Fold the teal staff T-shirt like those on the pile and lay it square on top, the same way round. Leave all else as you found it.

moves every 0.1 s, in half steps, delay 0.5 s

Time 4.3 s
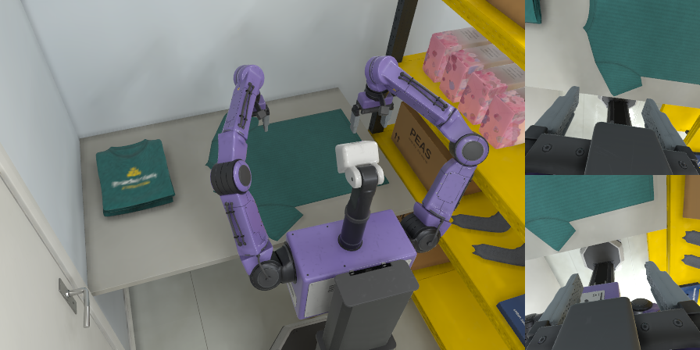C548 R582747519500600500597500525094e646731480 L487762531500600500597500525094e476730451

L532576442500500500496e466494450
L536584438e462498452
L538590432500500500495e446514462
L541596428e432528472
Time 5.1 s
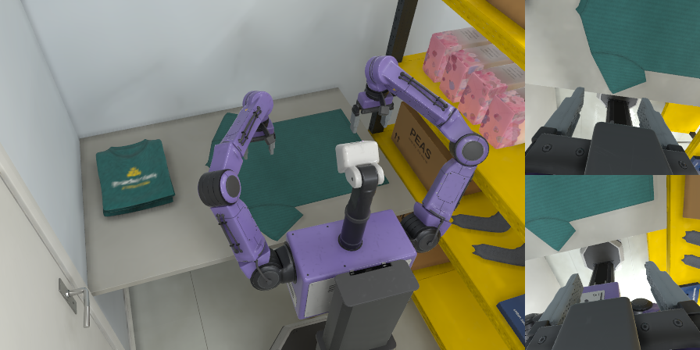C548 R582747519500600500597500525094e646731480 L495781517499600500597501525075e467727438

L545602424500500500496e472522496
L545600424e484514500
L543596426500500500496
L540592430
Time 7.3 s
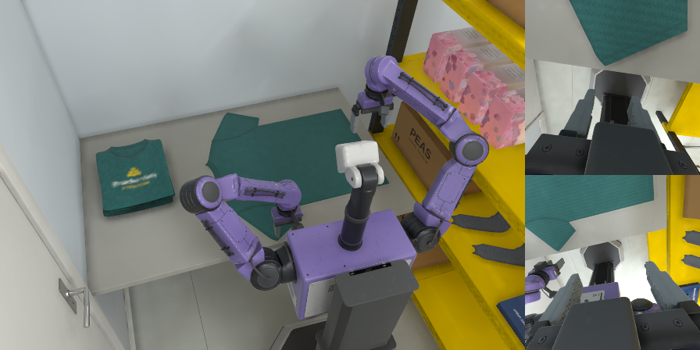C548 R582747519500600500597500525094e646731480 L518835478500600500597500526050e456735441

R476660550468538504500e468500520
R488680562472544504500e464500522
R507694574482548504500e464502522
R533702584492550504500e462502520
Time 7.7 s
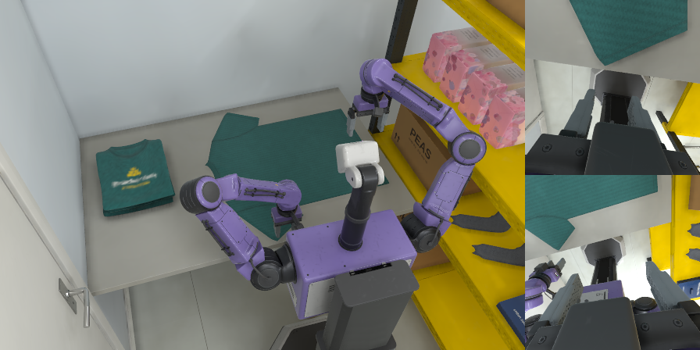C548 R580754520501600492598501520094e644731481 L518835478500600500597500526050e456735441

R565704590504550502500e464502518
R597696591514548496500e466502514
R625680589524544492500e468500512
R643656581530538486500e470500510
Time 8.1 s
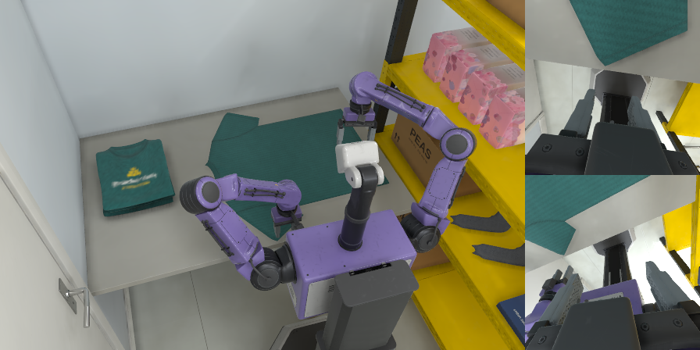C548 R576777527497596474600504502094e638731484 L517835478500600500597500526050e456736440

R653628571532532482500e472498506
R648600557532524480500e474498504
R634574543528518482500e478498502
R608550531524512484500e482498500
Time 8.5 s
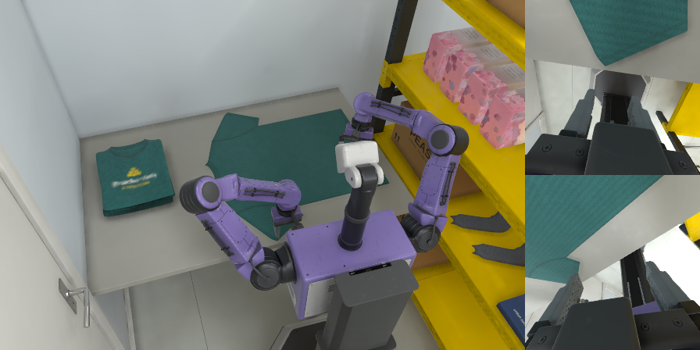C548 R585813542488596474596504472094e631732489 L517835478500600500597500526050e456736440

R576530519516508488500
R542514510510504492500
L500500500
hold
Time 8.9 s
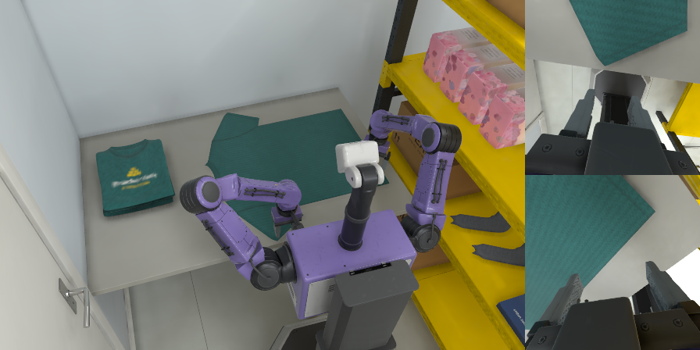C548 R608833553493599491590502456094e627732490 L518835478500600500597500526050e456735441

R502500500
hold
hold
R500504500500500500496 L498504504500514500500
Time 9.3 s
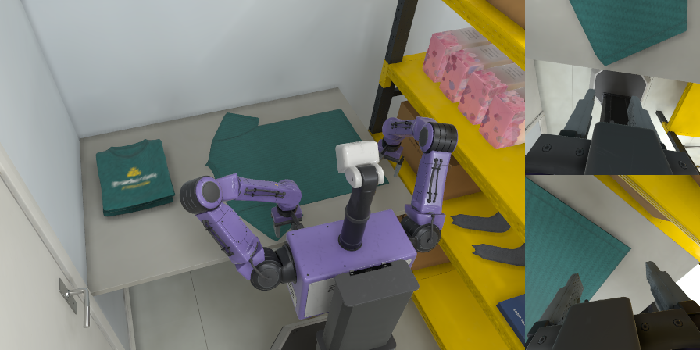C548 R619838556499600499588501453094e626732490 L518835478500600500597500526050e456736440

R500506500500500500492 L496510510500530500500
R498510500 L494514514500540500500
R498510502500500500496 L494514514500544500500
R498512502 L492514514500546500500e480528522
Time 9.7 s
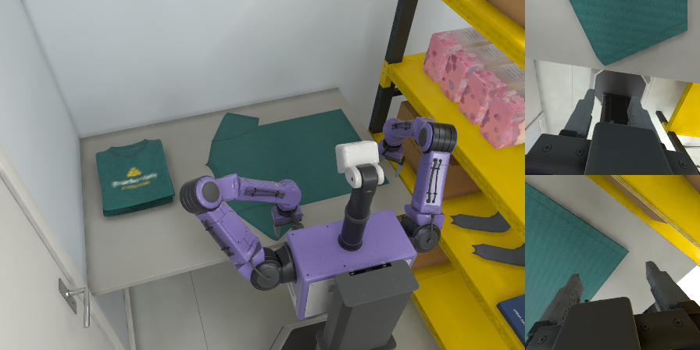C548 R620838556500600500588500453094e626732490 L518835478500600500597500526050e456736441

R498510502500500500496 L492514514500546500497e480530522
R498510500 L492516514500546500500e480530520
R498510500500500500496 L492516514500546500500e484530518
R500512500 L492514514500546500500e486528516
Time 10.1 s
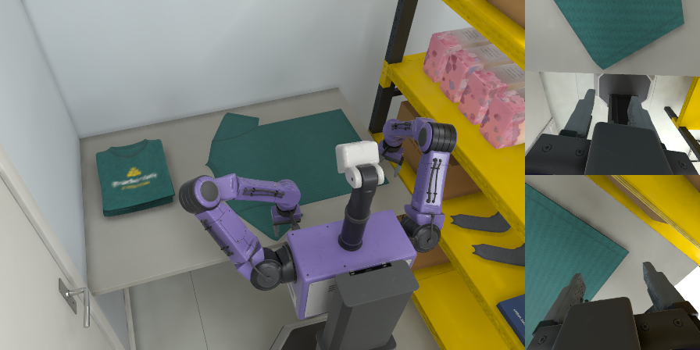C548 R620840556500600500588500453082e626732491 L517836480500600500600500508050e455738443

R500512500500500500496 L494514516500546500500e484528516
R500512500 L494514514500546500500e486528516
R498512500500500500496 L492516514500546500500e486528516
R498512502 L492516514502546500500e486526514
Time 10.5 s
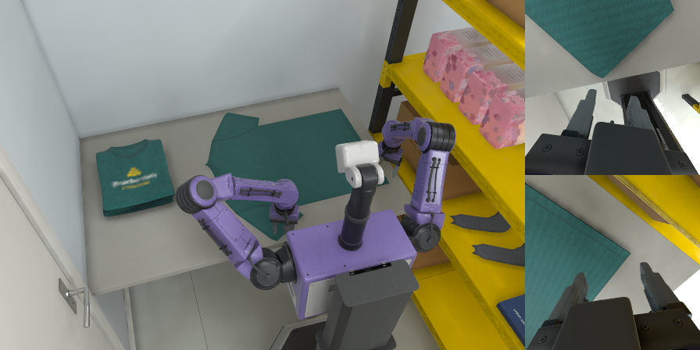C548 R620841556500600500588500453074e626733492 L516838482500600500599500486047e452742446

R498510500500500500496 L492516514502546500497e486526512
R498510502 L492514514502546500500e490526512
R498510500500500500496 L494514514500546502500e488528514
R500512500 L494514514500546500500e490528512
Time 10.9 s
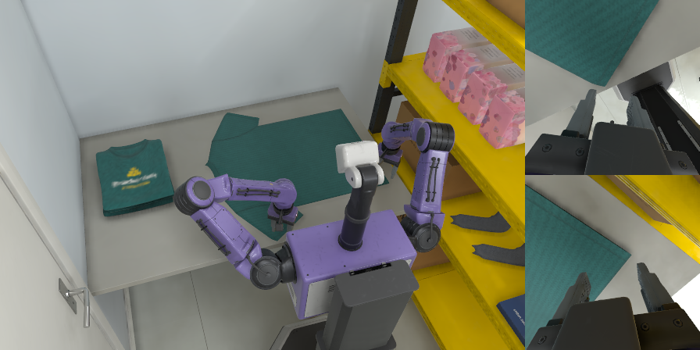C548 R619843556500600500588500453066e625734493 L515841484500600500591500458047e449747449

R500512500500500500496 L494514516500546500500e490526512
R500512500 L492514516500546500500e490526510
R498510502500500500496 L492516514500546500500
R498510502 L492516514500546500500
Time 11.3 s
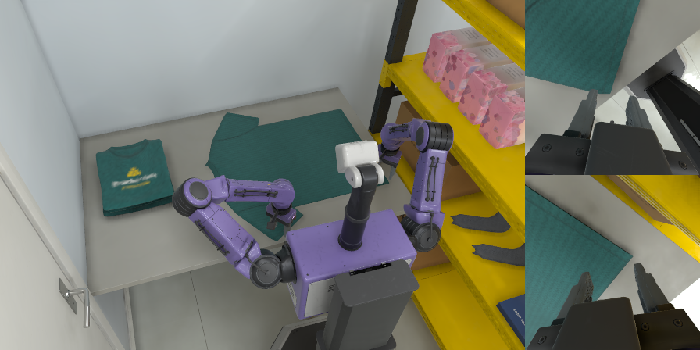C548 R619845556500600500588500453058e625734494 L514843486500600500579500439044e447750450

R498510502500500500496 L492516514500546500500
R498512500 L492514516502546500500
R498512500500500500496 L494514514502546500497
R500512500 L494514514502546500500e492526508
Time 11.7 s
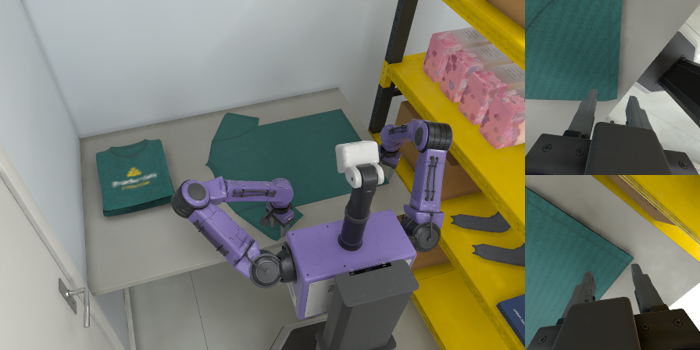C548 R619847556500600500588500453050e625735495 L512846489500600500559500419044e445755453

R500512500 L494516514500544500500e492528510
R500516502 L494520510500532500500
R498522500 L496524506
R500524500 L498526502500508500500
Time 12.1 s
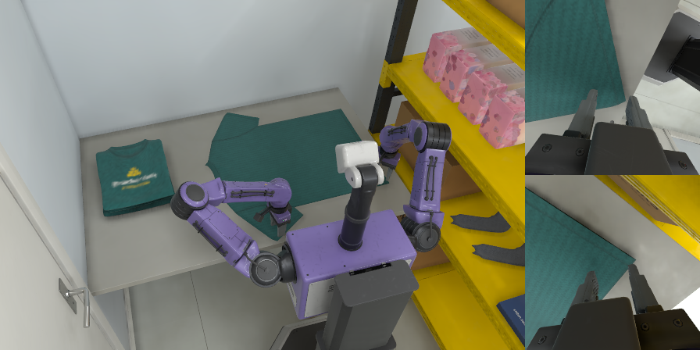C548 R619849557500600500588500453042e625736496 L511848491500600500540500408042e445758454

R500526500 L500524500
R500522500 L500522500
R500518500 L500518500
L500512500
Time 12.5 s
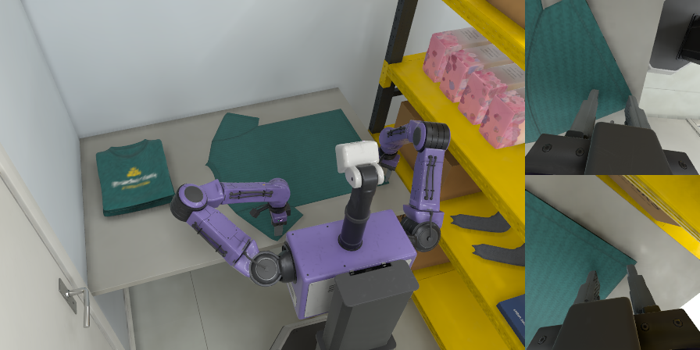C548 R619851557500600500588500453042e625737497 L510851493500600500519500402041e443762455

hold
hold
hold
R496504502500500500492 L500504502500500500493
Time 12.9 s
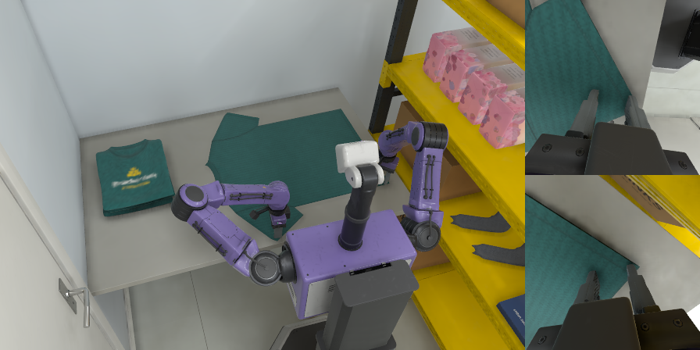C548 R619855557500600500588500453042e624739499 L510854493500600500517500401041e443764457

R494502502500500500490 L498504506500500500490
R492502504500500500490 L498504508500500500494
R492502504500500500490 L498504510500500500490
R490502506500500500490 L498504510
R492502504500500500494 L498504510500500500496
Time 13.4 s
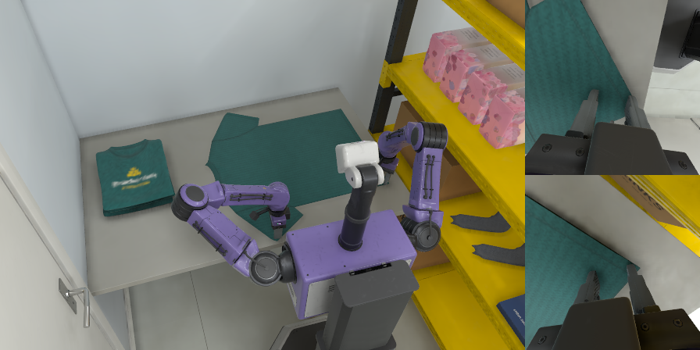C548 R619855557500600500588500453042e624739499 L510855493500600500517500401041e444764457

R490504504 L498504510
R492504504500500500494 L498504510500500500493
R490502506 L498504510
R492502506500500500497 L496504510500500500497
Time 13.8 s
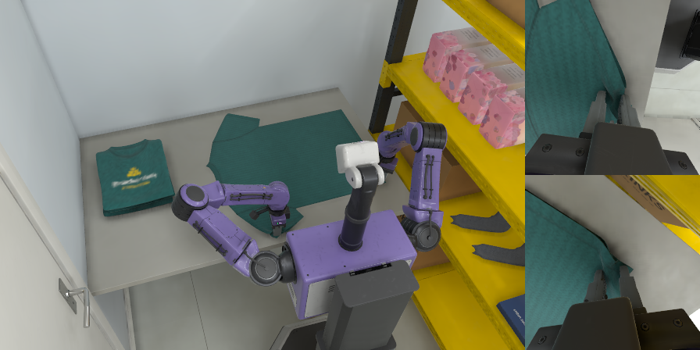C548 R618855557500600500588500453022e623740500 L510855494500600500516500401021e444765457

R492502506 L496504510
R492504506500502500503 L496504510
L498504508
hold
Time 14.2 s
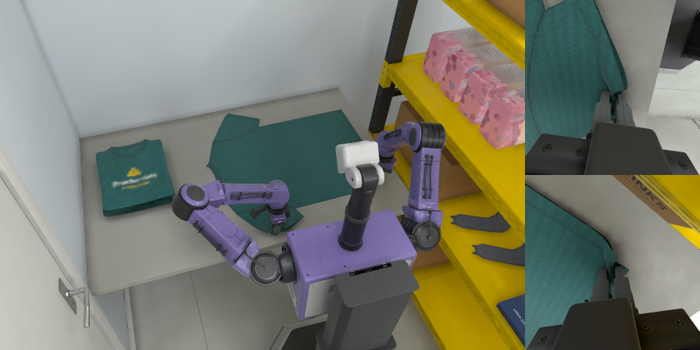C548 R616855558500600500588500453010e622740500 L510855496500600500516500401010e444765458

hold
R498502500498500500495 L500504502500498502495
hold
hold
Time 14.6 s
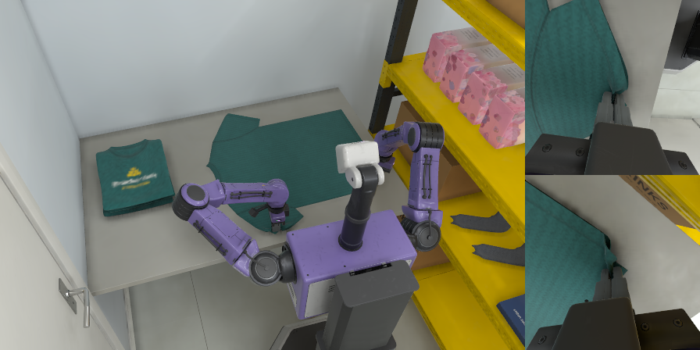C548 R615855559500600500588500452006e622740501 L510855497501600500516500401005e444765458

L498504502500500500500
hold
hold
hold
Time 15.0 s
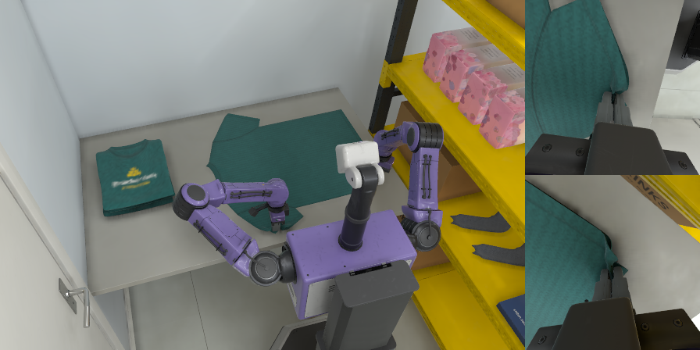C548 R615855559500600500588500452003e621740501 L510855497500600500516500401003e445765458

hold
hold
hold
hold
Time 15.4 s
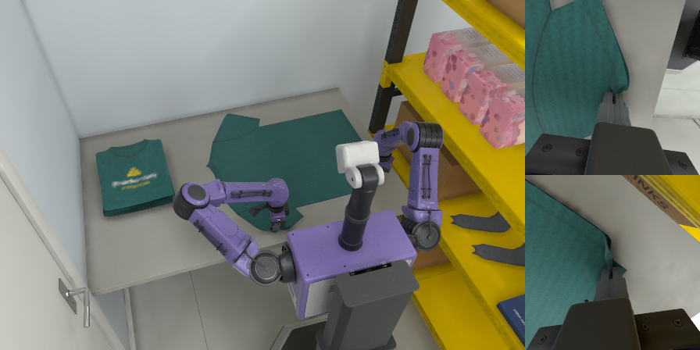C548 R615855559500600500588500452003e621740501 L510855498500600501516500401003e444765458

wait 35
R498496502500504500500 L498488504
R498490504500510500500 L498470508498498500500e498492492
R498482506500516500500 L496452514e498486488
R498478506500520500500 L494442518500496500500e498480484
R498474508500524500500 L492436524500496500500e500476484
R496474510500528500500 L490434530500496500500e502476486
R496474514500530500500 L488430538500496500500e506476490
R494474516500532500500 L486430544500494500500e510476494
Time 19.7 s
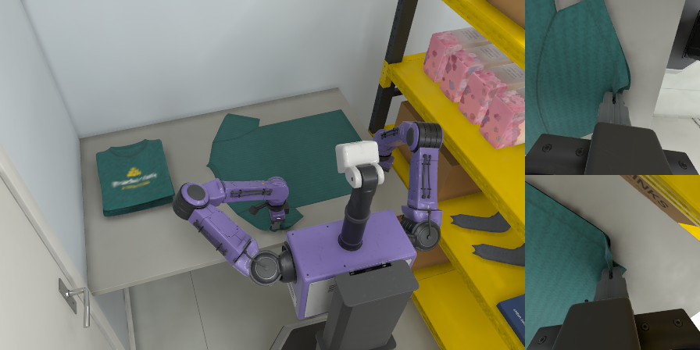C548 R614854559500600500586500449003e621740500 L509852499500600500517500401003e444764457

R494474518500532500500 L484430550e512476498
R494474520500534500500 L484430554500494500500e514478502
R494472522500536500500 L482430560500494500500e518480508
R494474524500538500500 L480432566500494500500e520482512
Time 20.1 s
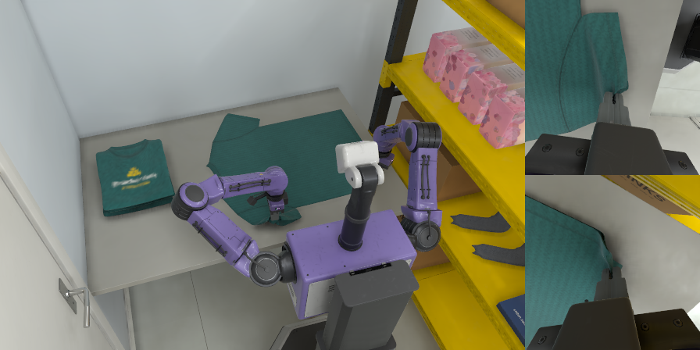C548 R614850561500600500578500437003e619739499 L508842503500600500519500402003e444760455

R492474526500538500500 L479434572500494500500e524484516
R492476526500538500500 L477436576500494500500e528486522
R490476530502538500500 L477438580e530488526
R490478530500538500500 L475442584500494500500e534492532
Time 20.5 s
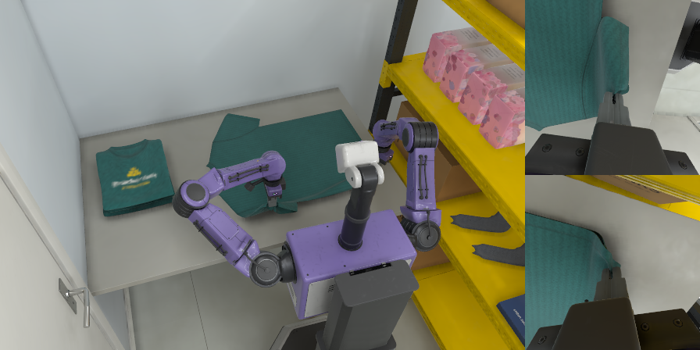C548 R613846564500600500565500424003e616738499 L505830511500600500522500402003e446756455

R490482532500538500500 L473450588e538496538
R490484534500538500500 L473458590502494500500e542502542
R490490534500536500500 L473476592502494500500e542512546
R490496532500534500500 L473492592502494502500e544520550
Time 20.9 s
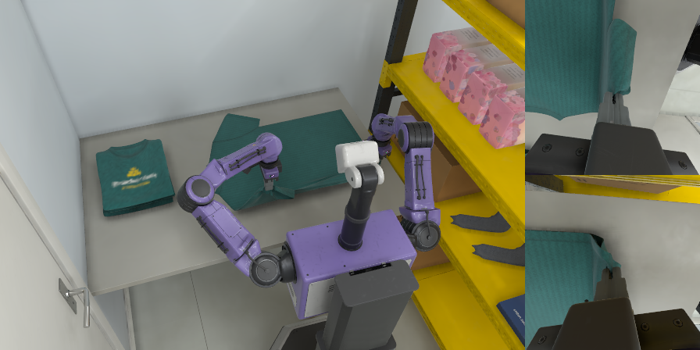C548 R612842567500600500550500414003e614739499 L502821521500600500525500403003e449755457

R490500532502532500500 L473508586
R490506530502530500500 L475520580502496502500
R492508526502528500500 L476528570502496500500
R494510522500526500500 L480532562502494500500
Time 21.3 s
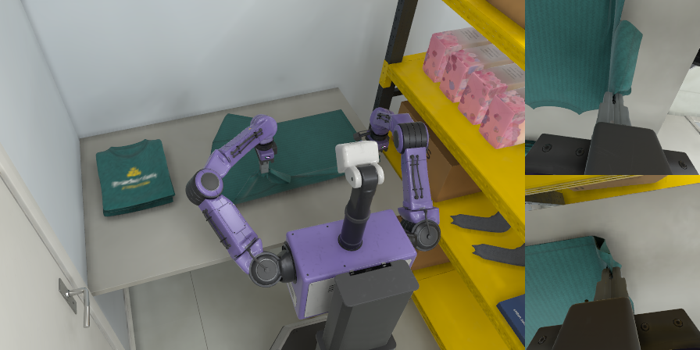C548 R610839573500600500529500404003e610741501 L498813537501600499528499404003e457754464

R494508518500522500500 L482530552
R496508516500518500500 L486528544
R496506510500514500500 L490520528
hold
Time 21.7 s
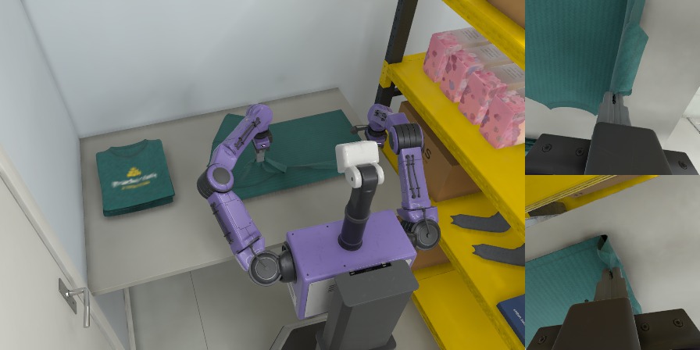C548 R609840578500600500512500401003e608745504 L494815550500600499530499405003e464758472

L498504506
hold
hold
hold
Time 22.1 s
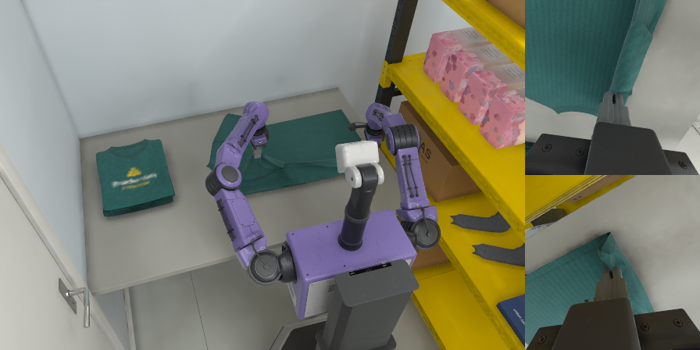C548 R608841581500600500501500400003e607748506 L492819558500600500532500405003e469763477

hold
hold
hold
hold
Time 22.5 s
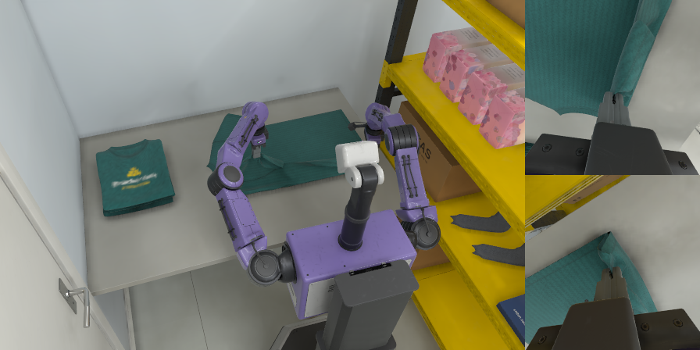C548 R608841581500600500500500400003e607748506 L491820559500600500532500405003e469764477

hold
R502500498 L500500498
R502500496 L500500496 B502500500
R502500492 L502500492 B503500500
R502500490 L502500490 B505500500
R504500486 L504500486 B506500500
R504498484 L504498484 B507500500
R506500480 L506500480 B508500500
R506500478 L506500478 B509500500
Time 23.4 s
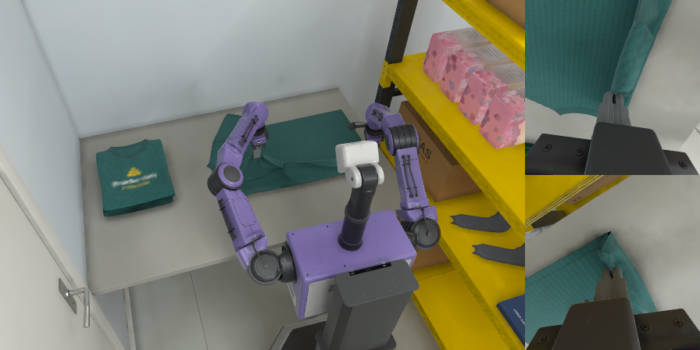C548 R608841581500600500500500400003e607748506 L491820559500600500532500405003e468763478

R508500476 L506500474e480494486 B510500500
R508500472 L508500472e478494484 B511500500
R508500468 L508498470 B512500500
R508500466 L510498468 B513500500
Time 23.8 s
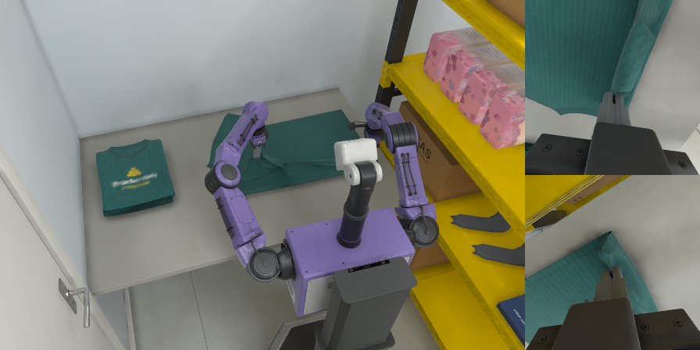C548 R608841581500600500500500400003e606747507 L491820559500600500532500405003e467762479

R510500464 L510500464 B514500500
R512500464 L510500462 B515500500
R512500462 L510500460 B516500499
R512500460 L510500458 B516500499
